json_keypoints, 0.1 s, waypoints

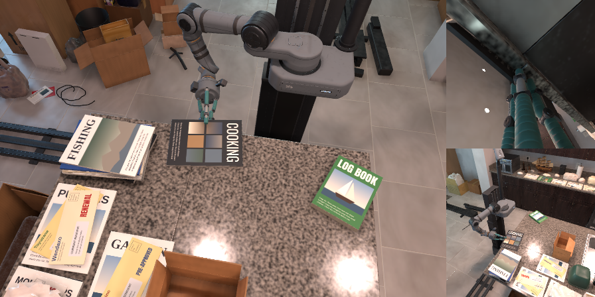R 278 -311 915, 98 17 0, 0 0 -100, 19. Base. Camera 1024 -113 1933, -53 -9 -84, -18 98 0
{"arm": {"points": [160.0, -331.7, 915.3, 278.1, -310.7, 935.0, 278.1, -310.7, 895.5]}, "base": [0.0, 0.0, 0.000]}

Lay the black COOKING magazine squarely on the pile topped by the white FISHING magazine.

{"arm": {"points": [159.8, -331.5, 915.6, 278.1, -310.8, 925.5, 278.0, -310.8, 905.0]}, "base": [0.0, 0.1, 0.000]}
